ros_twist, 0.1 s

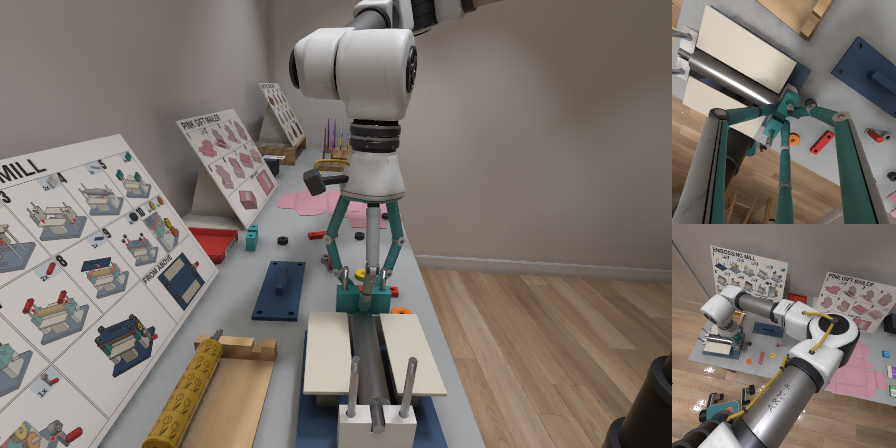R 440 -237 90, 0 4 -100, -33 -94 -3, 19, tips 0 -20 199, 10 9 198, -11 9 198. Base. Camera 633 127 364, -34 -86 -38, -93 35 5

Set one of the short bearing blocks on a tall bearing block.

twist: {linear: {x: 0.000, y: 0.000, z: 0.000}, angular: {x: 0.00, y: 0.00, z: 0.00}}
gripper: {position: 0.004}
thumb: {thumb_x: 0.000, thumb_y: -0.052, thumb_z: 0.013}
index: {index_x: 0.016, index_y: 0.023, index_z: 0.008}
middle: {middle_x: -0.025, middle_y: 0.029, middle_z: 0.007}
cmd_vel: {linear: {x: 0.000, y: 0.000}, angular: {z: 0.00}}
